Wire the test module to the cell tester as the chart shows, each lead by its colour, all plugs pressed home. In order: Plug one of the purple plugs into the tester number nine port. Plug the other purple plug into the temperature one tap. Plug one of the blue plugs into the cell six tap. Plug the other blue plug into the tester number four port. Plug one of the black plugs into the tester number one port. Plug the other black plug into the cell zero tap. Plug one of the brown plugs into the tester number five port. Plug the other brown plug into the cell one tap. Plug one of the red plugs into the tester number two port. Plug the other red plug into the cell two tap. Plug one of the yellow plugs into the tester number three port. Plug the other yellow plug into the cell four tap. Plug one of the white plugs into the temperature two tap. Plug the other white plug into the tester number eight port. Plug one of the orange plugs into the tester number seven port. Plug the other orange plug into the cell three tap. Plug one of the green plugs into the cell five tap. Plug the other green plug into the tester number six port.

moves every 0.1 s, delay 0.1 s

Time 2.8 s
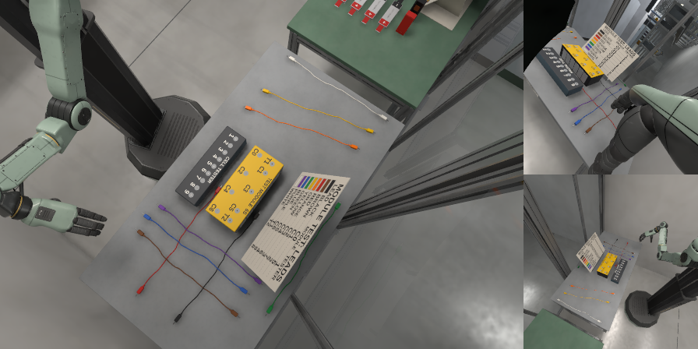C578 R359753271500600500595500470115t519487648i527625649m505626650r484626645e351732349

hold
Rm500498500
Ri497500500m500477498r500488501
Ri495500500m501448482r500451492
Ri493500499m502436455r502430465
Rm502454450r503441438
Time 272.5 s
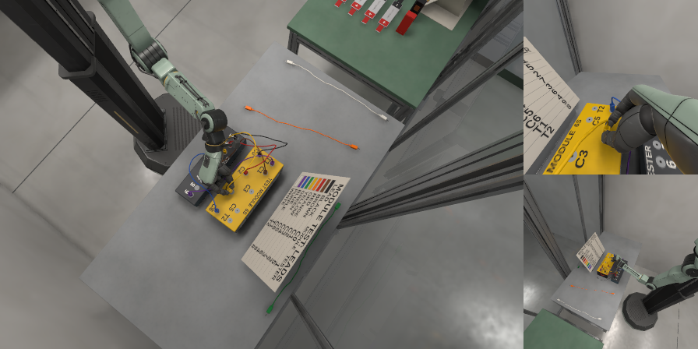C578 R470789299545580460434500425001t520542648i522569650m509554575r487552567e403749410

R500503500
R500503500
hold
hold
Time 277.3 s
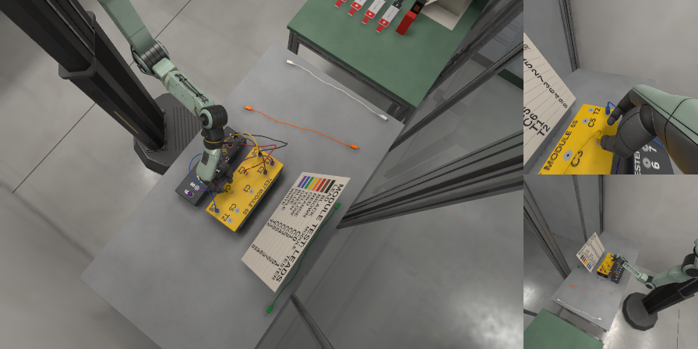C578 R468782302539586466434500425012t519534648i521578650m508553586r487549579e405748408

R500498501t501497500i499503500m500500502r500500501
R499492504m500500502
R498486509502498500500m500500502
R497485521505494501500
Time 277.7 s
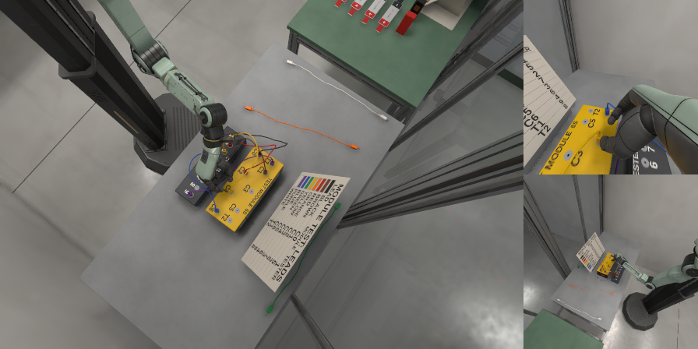C578 R468779304539586468435501424016t520532648i520581650m508553589r487549580e404748409

R495486533507490501500
R494490542509487501500
R494493546510485501500
R495496545510484501500
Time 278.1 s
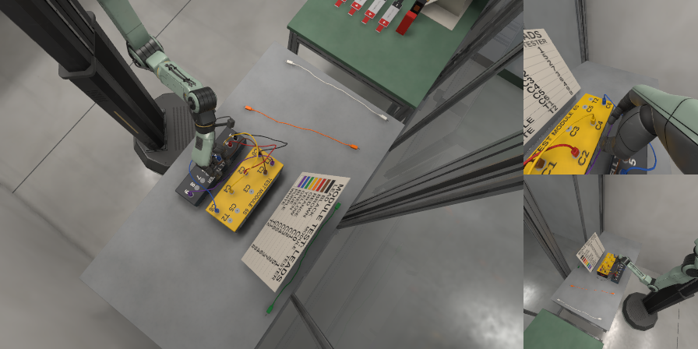C578 R465775319541589483447508415016t520531648i520581650m508553590r487549580e399750414

R496499544509484502500
R496500543509484502500
R497501542509483501500
R497501540508483500500
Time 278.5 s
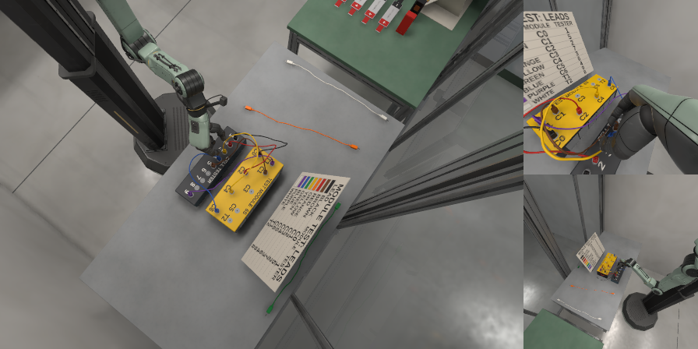C578 R463774339541591505468519407016t520531648i520581650m508553590r487549580e391752422

R497502539507483501500
R498503539507482501500
R499503538507482501500
R499503537506482500500
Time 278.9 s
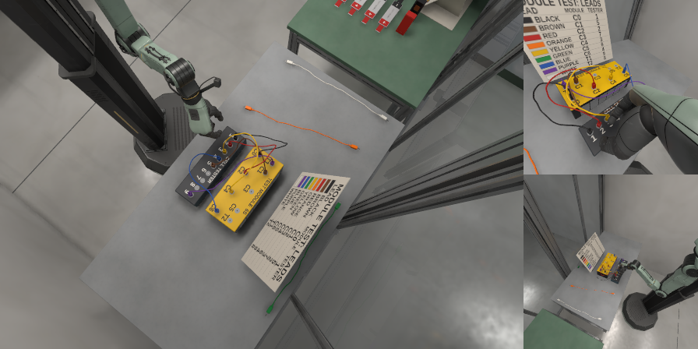C578 R462775358535590524493528404016t520531648i520581650m508553590r487549580e385752429

R500503536506483500500
R500503535506483501500
R500504534505482501500
R501503533505482500500
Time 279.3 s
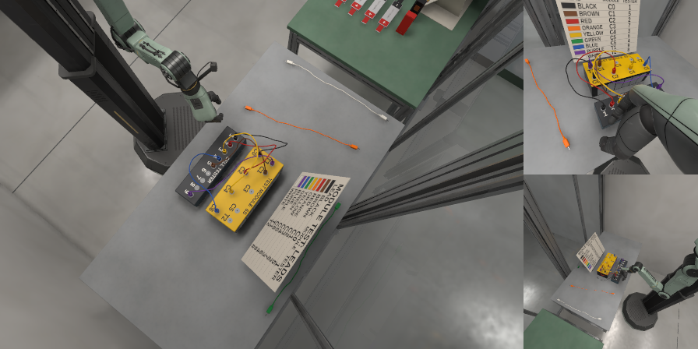C578 R461776376524588540521536409016t520531648i520581650m508553590r487549580e380752434

R502503534505482500500
R502503533504482500500
R502504532504482499500
R502504532504482499500
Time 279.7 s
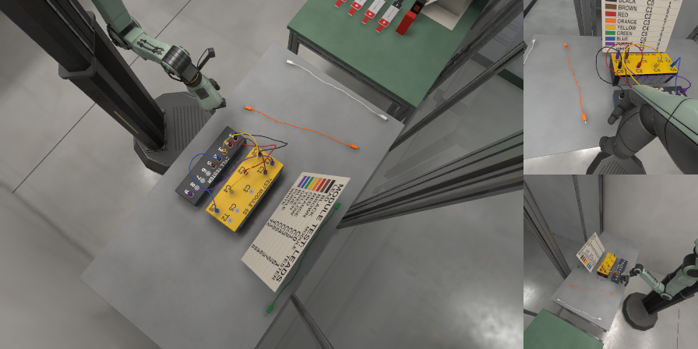C578 R461777391512586550545541420016t520531648i520581650m508553590r487549580e376752436

R503503532503482500500
R504503531503483500500
R504503530504483499500
R504503530503482499500
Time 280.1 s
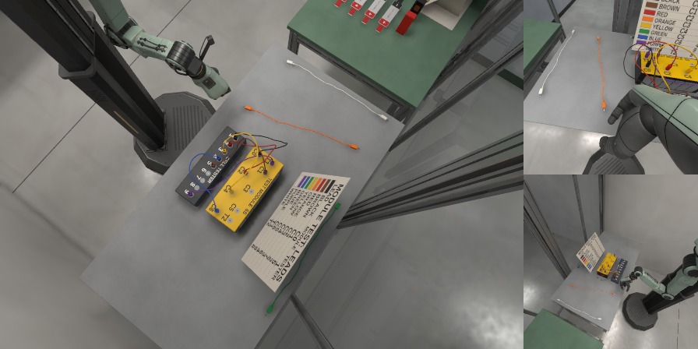C578 R462778406498583555564543437016t520531648i520581650m508553590r487549580e375751436

R504503530503482499500
R504503530503483499500
R505503528503483499500
R505503524503485499500
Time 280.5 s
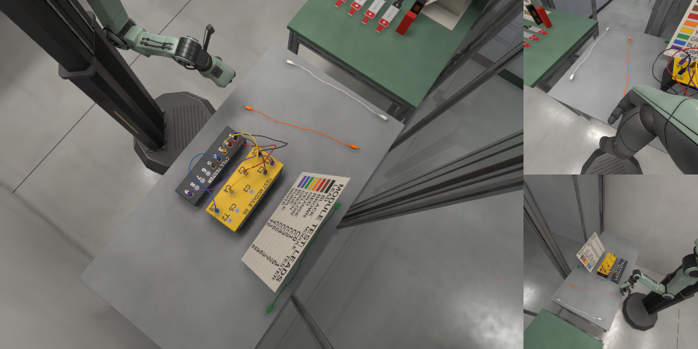C578 R462780419483582555579544458016t520531648i520581650m508553590r487549580e375752435

R504502519502488499500
R502501513502492499500
R501501508501496500500
R501501504501498500500
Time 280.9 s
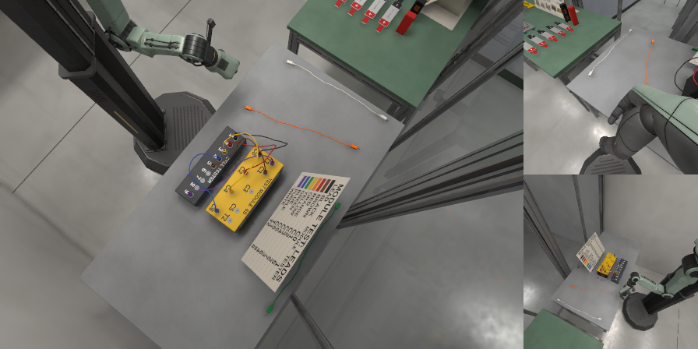C578 R463780425477581554584544470016t520531648i520581650m508553590r487549580e376752434

R500500501
hold
hold
hold
B504500494
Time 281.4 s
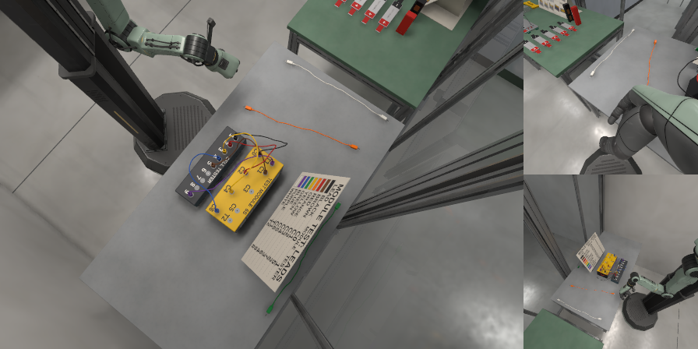C578 R463780426476580555585545471016t520531648i520581650m508553590r487549580e376752433

B511500482
B518500470
R503501499 B524499459
B530499450
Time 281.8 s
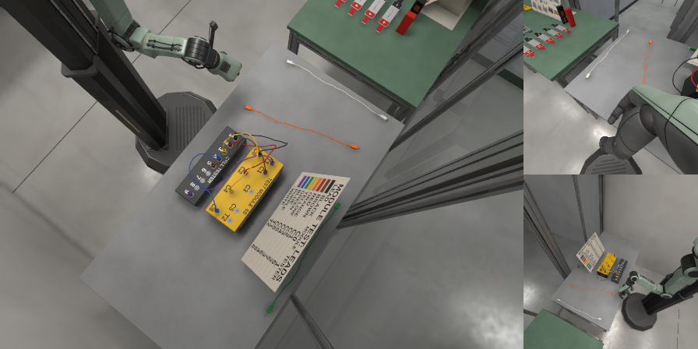C578 R468780420480580556583544466016t520531648i520581650m508553590r487549580e384752433

B533498446
B535498442
R500500499 B535498443
B534498446
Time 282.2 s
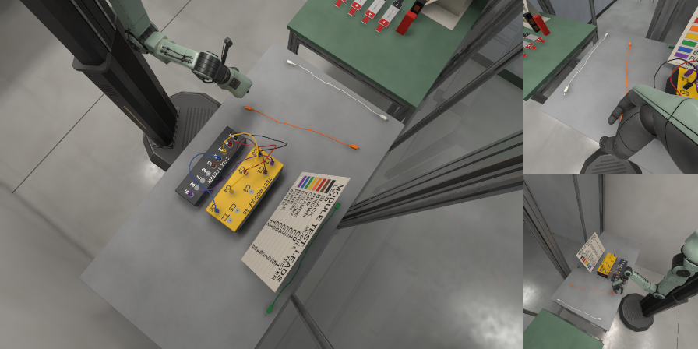C578 R479780405489580559577545454016t520531648i520581650m508553590r487549580e396752431

B530498451
B525499459
B519499470
B512499480
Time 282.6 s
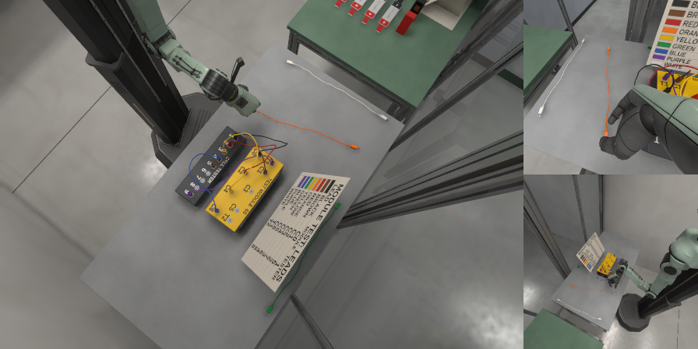C578 R488781387497580560569545443016t520531648i520581650m508553590r487549580e410752427

R499499502 B505500491
hold
hold
hold
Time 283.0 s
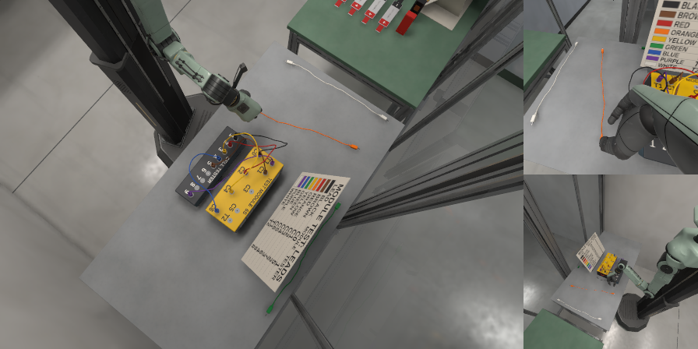C578 R490780384500580560566545440016t520531648i520581650m508553590r487549580e413752425

hold
hold
R500502500
R500508500e500508500
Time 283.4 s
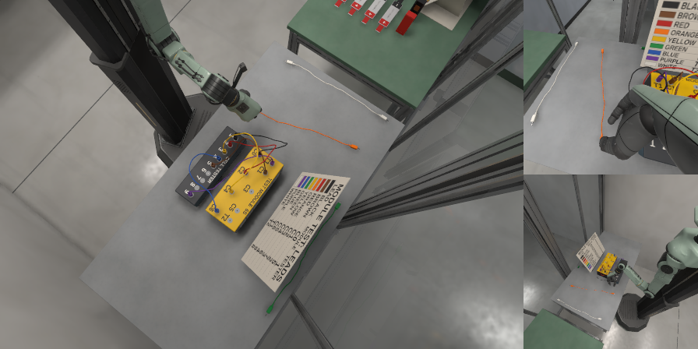C578 R490780384500580560566545440016t520531648i520581650m508553590r487549580e413752425

R500516500e500517500
R500522500e500521501
R500526500e498520502
R500523500e499520501
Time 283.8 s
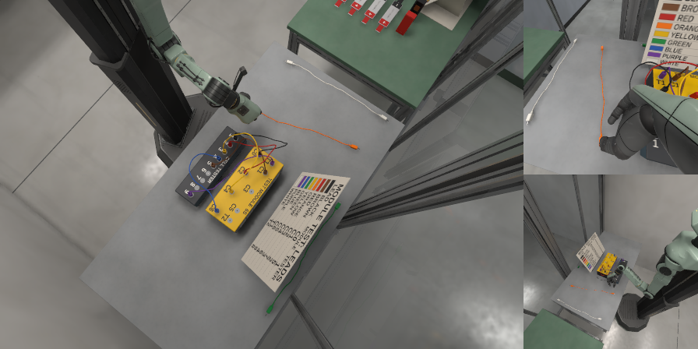C578 R490787384500580560566545440016t520531648i520581650m508553590r487549580e412758425

R500519500e500520500
R500518500e500520500
R500519500e500520500
R500517500e501520499
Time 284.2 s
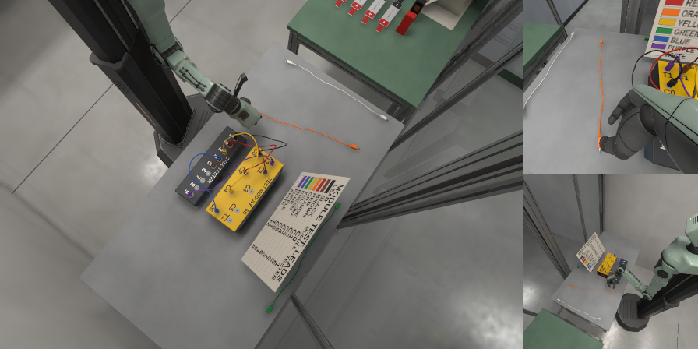C578 R490798384500580560566545440016t520531648i520581650m508553590r487549580e412769426

R500510500e501517498
hold
hold
hold
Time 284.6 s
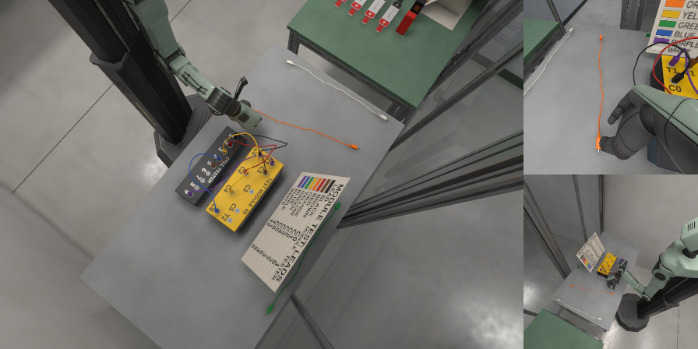C578 R490801384500580560566545440016t520531648i520581650m508553590r487549580e413773425

hold
hold
R502501504500497500500
R505501509501494499500
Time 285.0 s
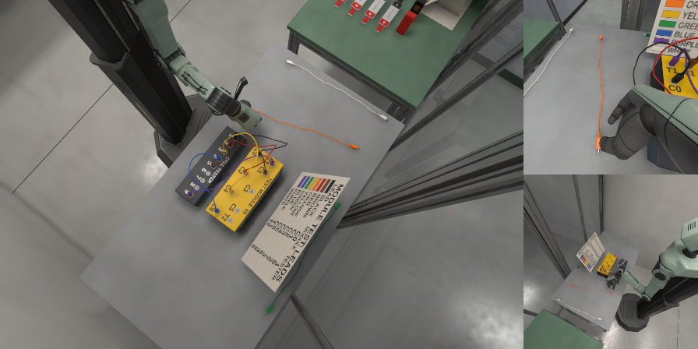C578 R490802384499580560568545441016t520531648i520581650m508553590r487549580e413773425

R509502514501491499500
R513502518501487499500
R516502521502484498500
R517503522502483497500
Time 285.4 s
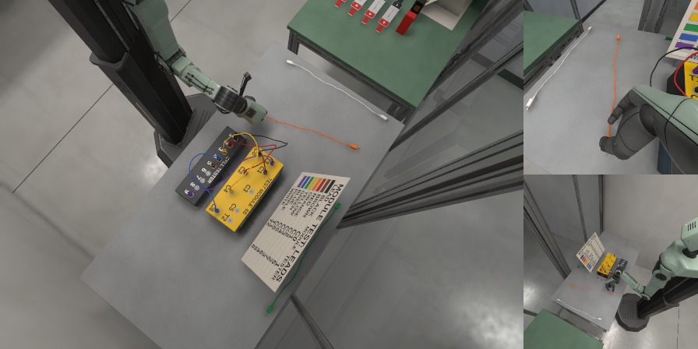C578 R495802392489579560578544456016t520531648i520581650m508553590r487549580e414773422

R516503523502483497500
R516502523503483498500
R517502523503483498500
R518502523503483497500
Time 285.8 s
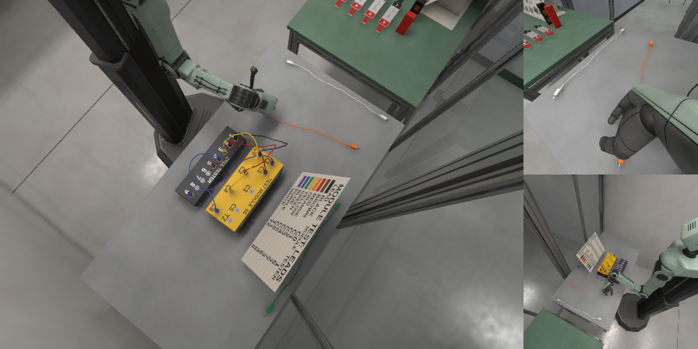C578 R502804402475578558588543480016t520531648i520581650m508553590r487549580e420773418

R518502523504483497500
R518502522504483497500
R518502521504484496500
R518502522504484496500
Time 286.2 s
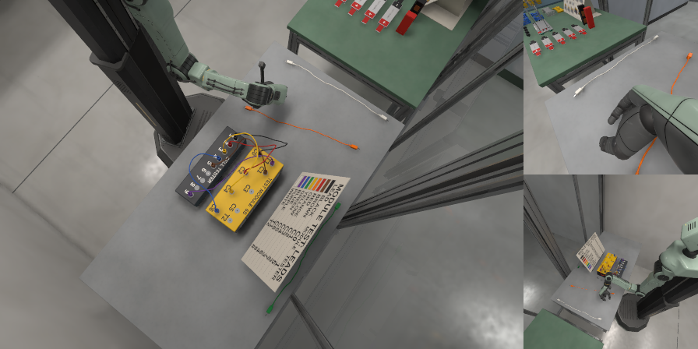C578 R508805411464576554592540504016t520531648i520581650m508553590r487549580e426773415

R518502522505484497500
R518502521505484497500
R518502520505484497500
R518502520506484497500
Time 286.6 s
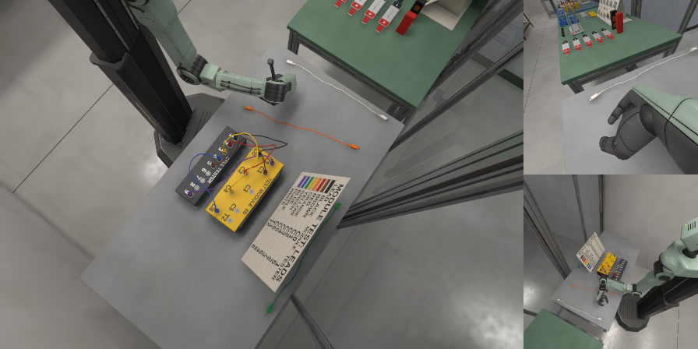C578 R516806422453574548588534533016t520531648i520581650m508553590r487549580e438771411

R519502520507484496500
R519502520507484496500
R519502519507484497500
R519502519507485497500
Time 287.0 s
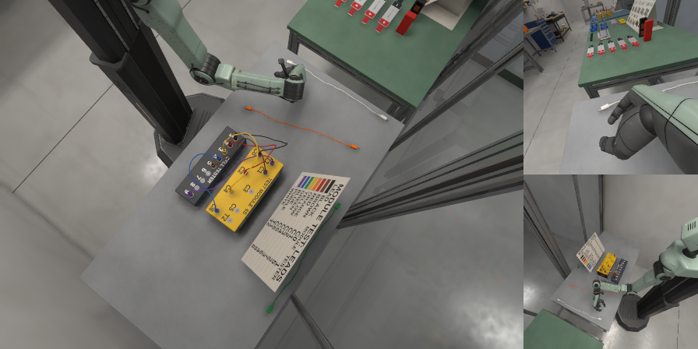C578 R523806430446572543579527555016t520531648i520581650m508553590r487549580e448769409

R520503519508486496500
R520503518509486496500
R519502516509487497500
R519503516509488497500
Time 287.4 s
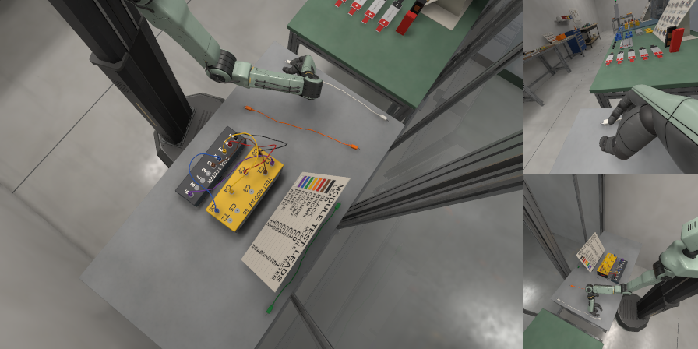C578 R531808438439569539565516574016t520531648i520581650m508553590r487549580e463763408

R518504515508490497500
R517505513506492498500
R513507510504495498500
R508509506
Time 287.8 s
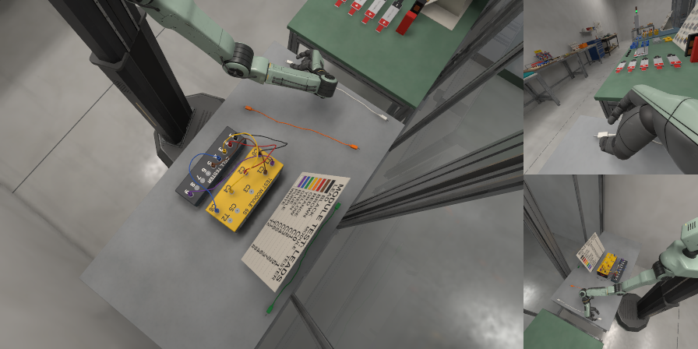C578 R539810445435566537553504585016t520531648i520581650m508553590r487549580e482751408

R503508502
hold
hold
hold
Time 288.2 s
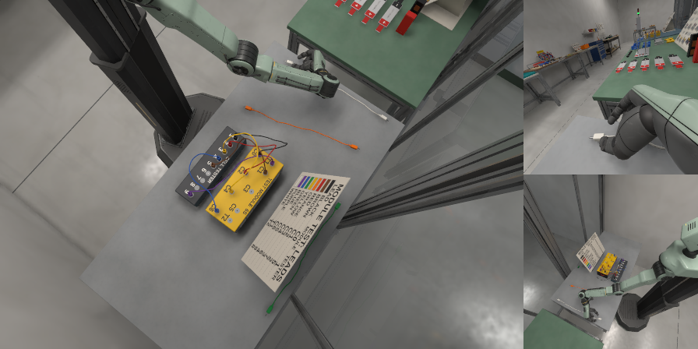C578 R540812445435566537553504585016t520531648i520581650m508553590r487549580e484749408

hold
R498504502500497501500
R495508504500493501500
R493510506500493500500
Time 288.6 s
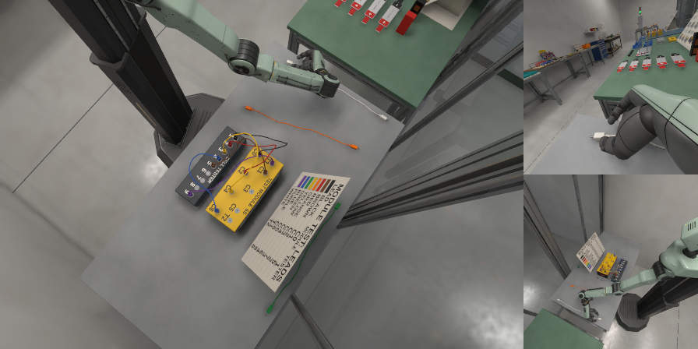C578 R539813446434566535550504587016t520531648i520581650m508553590r487549580e485749409

R491512506500495500500
R491512505
R492511503
R495507502
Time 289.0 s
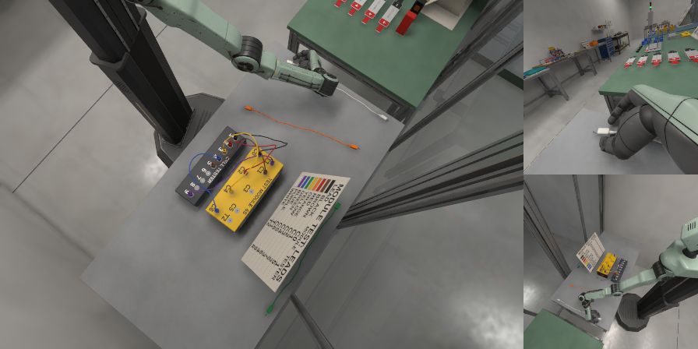C578 R536819448431566531544504589016t520531648i520581650m508553590r487549580e488746410

R498503500500500500500
Ri499501501
Rt500501500
Rt501510498i501493498m500500498r500500498
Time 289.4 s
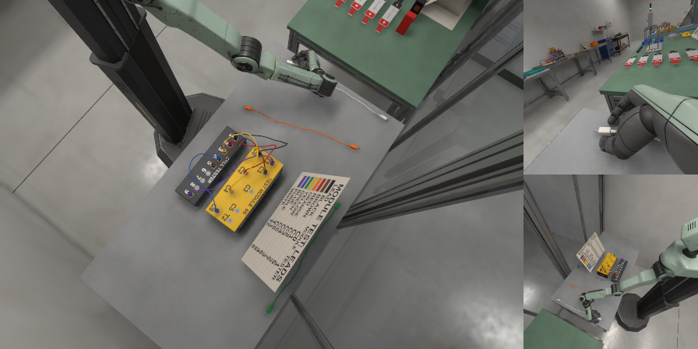C578 R535819448432566532545503589016t520531648i521580650m508553590r487549580e487747410

Rt502522494i503481494m500499496r500500496
Rt503532489i505469488
Rt502527489i504474489m500500496r500500496
Rm500500496r500500497
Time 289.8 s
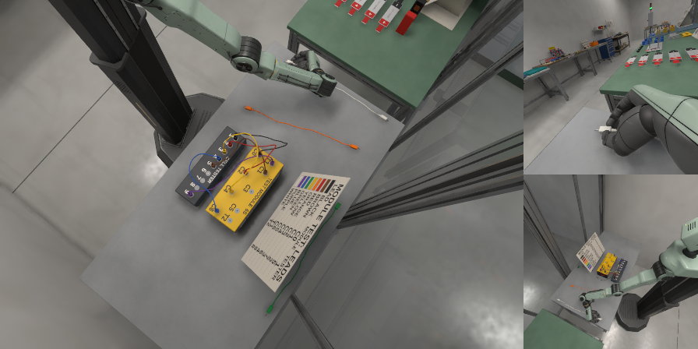C578 R535819448432566531544503590000t521543646i522570647m508552585r486549575e487747410

Rt503526489i505475489m500500496r500500497
Ri505474489m500500496r500501497
Rm500500496r500501497
hold
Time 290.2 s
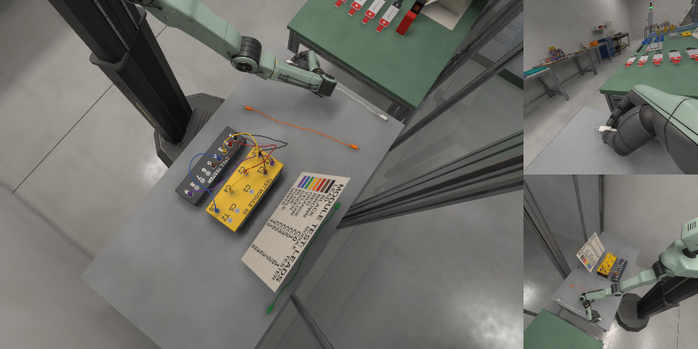C578 R535819448432566531544504590000t521544646i522570648m508553581r486549572e487747410

Rt506526489m500500497r500501497
Rt507526489
Rt508526489
Rt506526489
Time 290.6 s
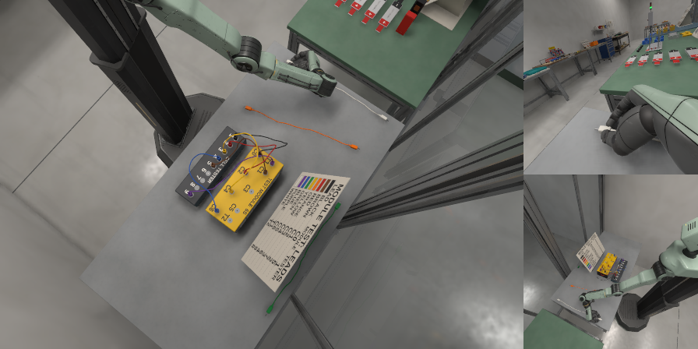C578 R535819448431566531544504590000t523543646i522570648m508553577r486550569e487747410

Rt503526489
Rt500526489
hold
hold
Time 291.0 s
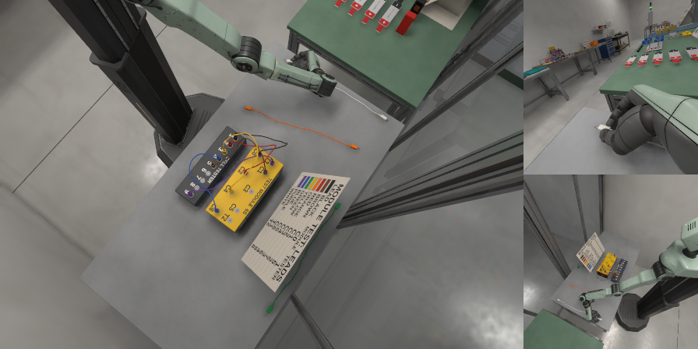C578 R535819448431566531544504589000t526543646i522570648m508553577r486551568e487747410

hold
hold
R500493500499501499500
R500485500498501498500
R499480500498502497500
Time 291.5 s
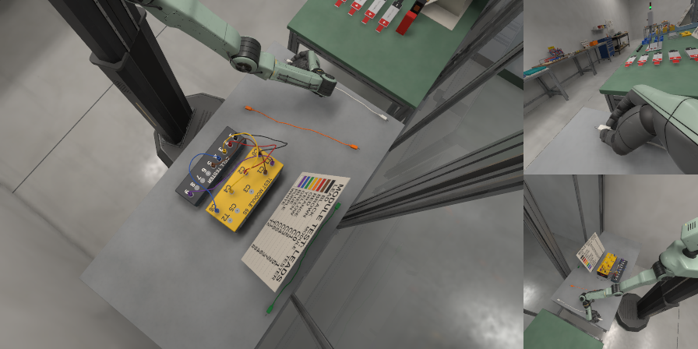C578 R535817448433567531545504589000t525543646i522570648m508553577r486551568e482751411

R500477500498503496500
R501475498497503495500
R503472496496504494500
R505470494496505493500
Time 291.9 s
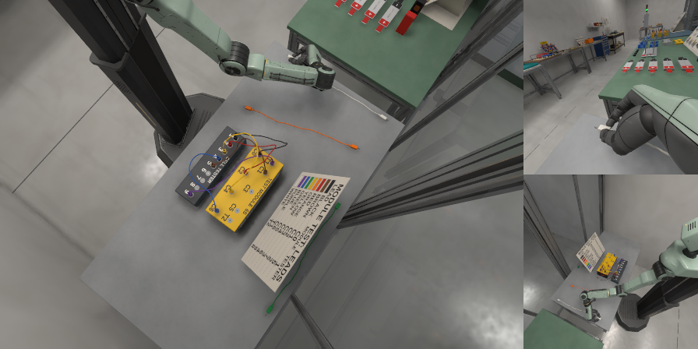C578 R536807447440574531550505587000t525543646i522570648m508553577r486551568e473758412

R507468492495506491500
R511464488493507489500
R514461485492508487500
R516461483492508486500
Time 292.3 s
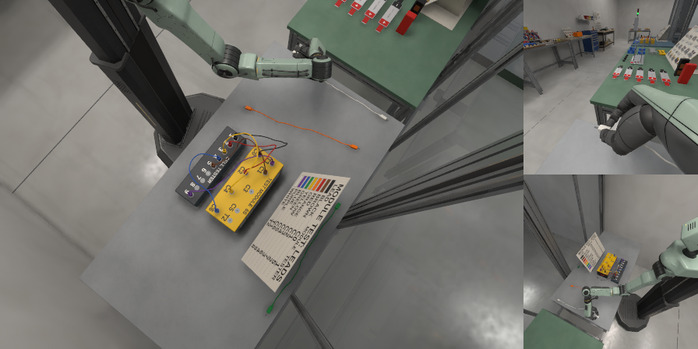C578 R540795444453583529558504581000t525543646i522570648m508553577r486551568e468760411

R517462482492509487500
R520462480492509487500
R522462479491509487500
R522462478491509487500
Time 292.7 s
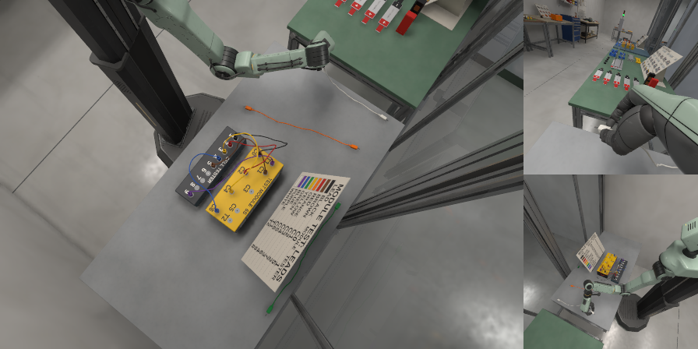C578 R550776434479595521570500571000t525543646i522570648m508553577r486551568e469760410

R523461477492509486500
R524461477492510487500
R524461477492510488500
R524460477493509488500
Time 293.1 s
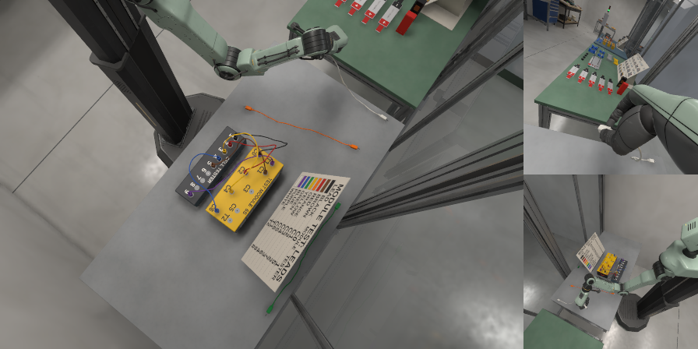C578 R560761425499599512579493561000t525543646i522570648m508553577r486551568e472758408

R524461477493509488500
R524462477493509488500
R524461478494508489500
R524461478494508489500
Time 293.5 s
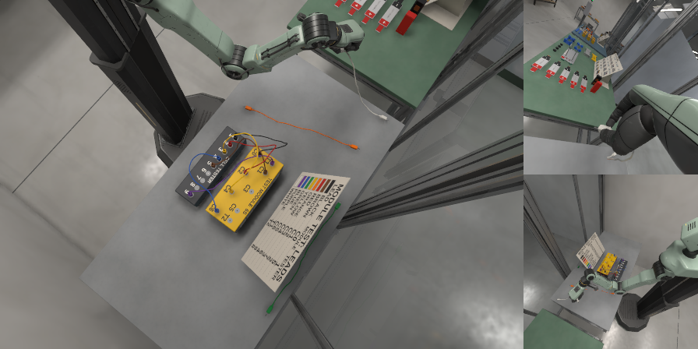C578 R573741413520598500585483550000t525543646i522570648m508553577r486551568e482751405

R524462477494508490500
R524462477495508490500
R525461477495508490500
R525461477495508491500
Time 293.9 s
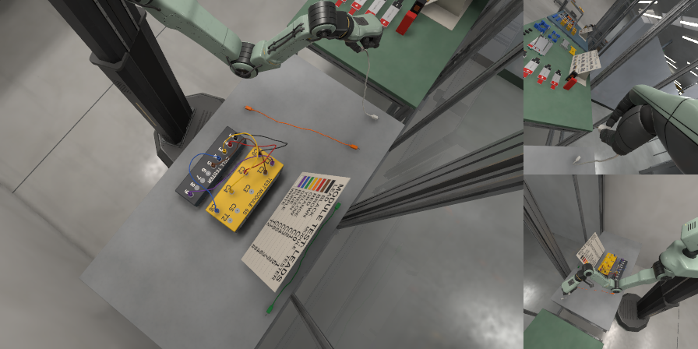C578 R583725403532594490587475542000t525543646i522570648m508553577r486551568e488745403

R525462477495508492500
R525462477496508492500
R525462476496508492500
R525462476496508492500
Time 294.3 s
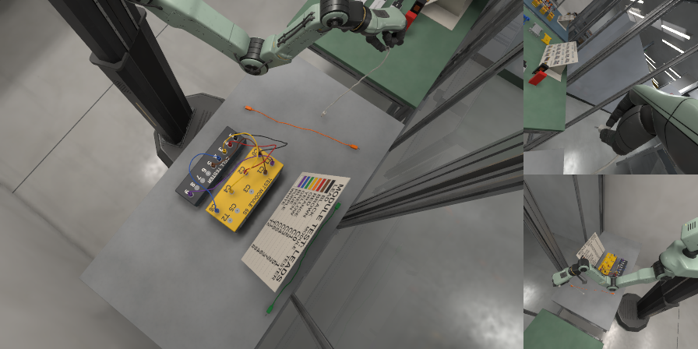C578 R597706391542588479588465532000t525543646i522570648m508553577r486551568e499732400

R522462475496507493500
R516461472496507493500
R508462468497507493500
R498465465497507494500
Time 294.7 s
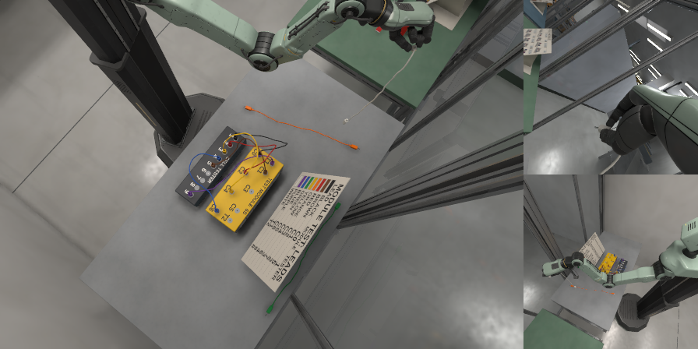C578 R605690381547583470588459525000t525543646i522570648m508553577r486551568e504724397

R486469463497506494500
R475476463498506495500
R466483465498506496500
R460489469498506496500
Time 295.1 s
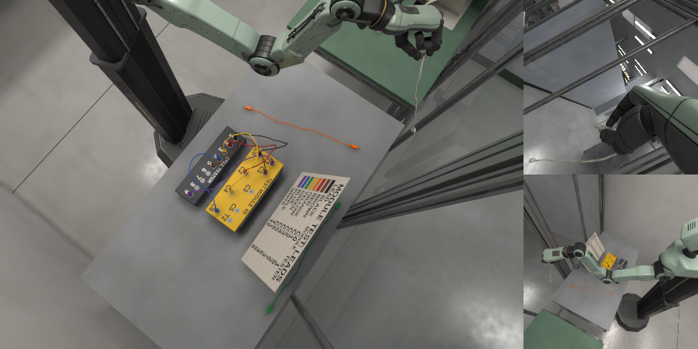C578 R600677364551578463586452518000t525543646i522570648m508553577r486551568e504719389

R457494472499506496500
R455498474499506497500
R454499474499506498500
R454499474499506499500
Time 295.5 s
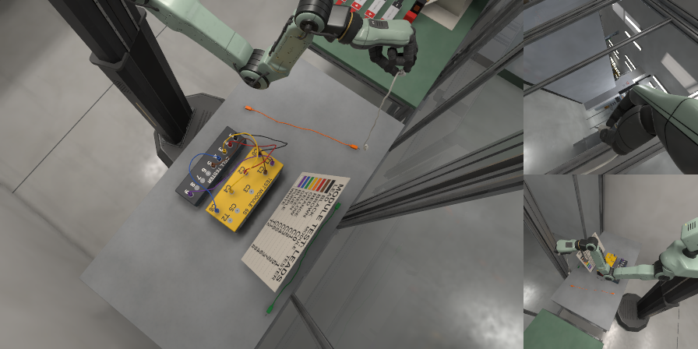C578 R582673351552573456584447511000t525543646i522570648m508553577r486551568e497725381

R454499474499506499500
R454499474499505499500
R454499474500505500500
R454498474500505500500
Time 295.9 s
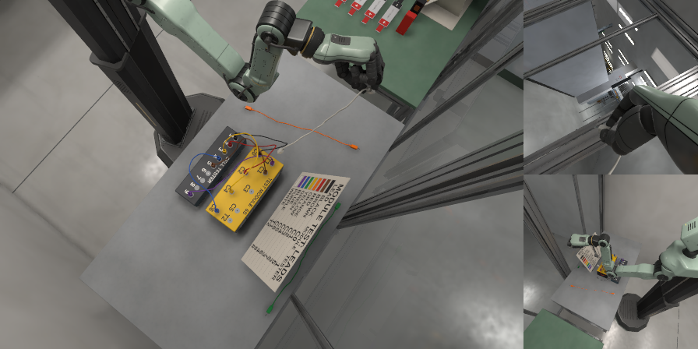C578 R561672338551570451583444505000t525543646i522570648m508553577r486551568e489730372

R455498474500505500500
R455499474500505500500
R454498474500505500500
R454498473500505500500
